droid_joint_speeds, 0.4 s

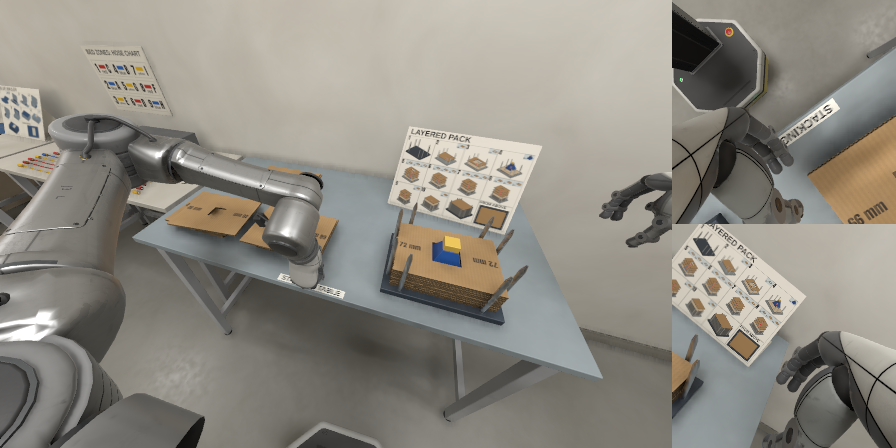R joints 57 102 -50 128 71 -58 58, 581 -434 263, 8 1 -100, 99 -8 8, 56, tips 13 15 134, 26 87 135, 7 87 135, -11 43 71. L joints 83 62 -83 132 -110 76 87, 485 165 98, 82 -6 -57, 57 -4 82, 37, tips 14 -24 134, 25 -77 135, 7 -78 135, -11 -43 71. Torso joints 695. Base. Head 14 41. Camera 136 19 551, 73 19 -66, 25 -97 0

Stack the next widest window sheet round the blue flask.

[-0.02, 0.00, -0.01, 0.00, -0.03, 0.02, 0.01, 0.46, 0.000, 0.000, 0.000, 0.000, 0.000, 0.000, 0.000, 0.000, 0.000, 0.000, 0.000, 0.000, -0.21, 0.72, -0.04, -0.02, 0.05, -0.37, -0.70, 0.64, 0.000, 0.000, 0.000, 0.000, 0.000, 0.000, 0.000, 0.000, 0.000, 0.000, 0.000, 0.000, 0.010, 0.000, 0.000, 0.000, 0.00, 0.00]
